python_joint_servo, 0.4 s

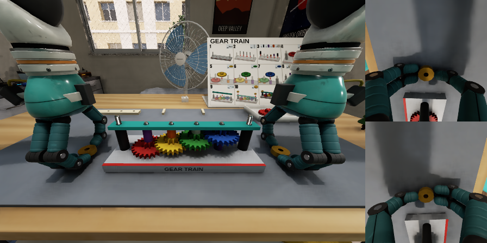R joints 108 73 -96 131 83 -68 -98, 376 -187 9, 0 0 -100, -100 0 0, 27, tips 0 -22 129, 12 22 130, -12 22 130. L joints 80 69 -63 130 -101 88 79, 379 184 8, 0 0 -100, 100 -1 0, 28, tips 0 23 130, 12 -22 130, -12 -22 131. Torso joints 409. Base. Head 0 26. Camera 191 0 169, 90 0 -44, 0 -100 0
right.servo_j([1.878, 1.273, -1.680, 2.294, 1.453, -1.194, -1.703])
right.gripper.move(0.027)
right.move_thumb(0.000, -0.022, 0.129)
right.move_index(0.012, 0.022, 0.130)
right.move_middle(-0.012, 0.022, 0.130)
left.servo_j([1.399, 1.201, -1.093, 2.276, -1.767, 1.529, 1.379])
left.gripper.move(0.028)
left.move_thumb(0.000, 0.023, 0.130)
left.move_index(0.012, -0.022, 0.130)
left.move_middle(-0.012, -0.022, 0.131)
torso.move(0.409)
base.move(0.000, 0.000, 0.000)
head.move(0.001, 0.451)

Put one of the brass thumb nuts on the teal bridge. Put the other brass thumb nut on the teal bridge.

right.servo_j([1.872, 1.269, -1.682, 2.291, 1.445, -1.190, -1.700])
right.gripper.move(0.025)
right.move_thumb(0.000, -0.027, 0.129)
right.move_index(0.012, 0.014, 0.130)
right.move_middle(-0.012, 0.015, 0.130)
left.servo_j([1.395, 1.200, -1.095, 2.274, -1.772, 1.527, 1.378])
left.gripper.move(0.018)
left.move_thumb(0.000, 0.021, 0.130)
left.move_index(0.012, -0.016, 0.131)
left.move_middle(-0.012, -0.014, 0.131)
head.move(0.003, 0.450)
